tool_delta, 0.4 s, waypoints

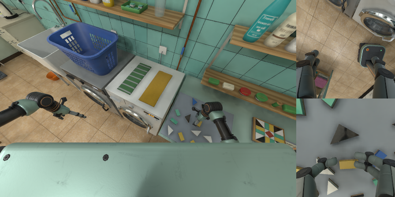R 376 757 240, 0 100 0, 61 0 79, 36, tips 0 -27 130, 12 26 131, -12 26 131. L -511 644 227, 0 100 0, 100 0 0, 126, tips 0 75 145, 12 -74 147, -12 -74 147. Base. Camera 801, 0 87 50, 100 0 0

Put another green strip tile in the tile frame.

R630400511500500510499t500500500i500500500m500500500 L500499501 B500500500
